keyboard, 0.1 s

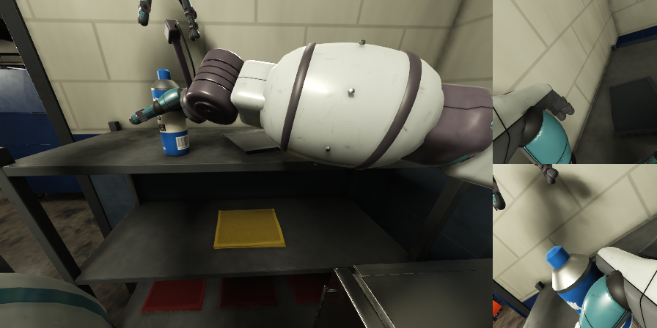R -231 52 437, -92 34 18, 19 1 98, 96, tips 22 0 153, 30 116 155, 6 116 154. L -206 -173 565, 0 100 0, -67 0 -74, 119, tips 21 14 152, 30 -130 154, 6 -130 154. Head 42 23. Camera 1352, 0 39 92, 100 0 0

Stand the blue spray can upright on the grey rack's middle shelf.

R> x3 thumb 0 2 0 index 0 -2 0 middle 0 -2 0
